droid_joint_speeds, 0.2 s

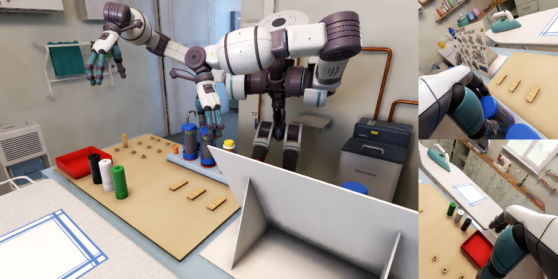R joints 35 110 21 100 103 -70 18, 664 -542 329, 0 0 -100, 100 0 0, 119, tips 21 -13 152, 30 130 154, 6 130 154. L joints 153 7 -102 98 88 -104 133, 684 -135 164, 0 -1 -100, -69 -72 1, 47, tips 20 -23 153, 30 -91 154, 5 -89 154. Torso joints 280. Base. Camera 1444 192 479, -85 -36 -38, -38 92 -2

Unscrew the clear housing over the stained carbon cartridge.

[0.01, 0.00, 0.01, -0.01, 0.01, -0.01, -0.01, 0.00, 0.000, 0.000, 0.000, 0.000, 0.000, 0.000, 0.000, 0.000, 0.000, -0.02, -0.23, -0.04, -0.42, 0.51, -0.42, 0.91, 0.73, 0.000, 0.000, 0.000, 0.000, 0.000, 0.000, 0.000, 0.000, 0.000, -0.008, 0.000, 0.000, 0.00]
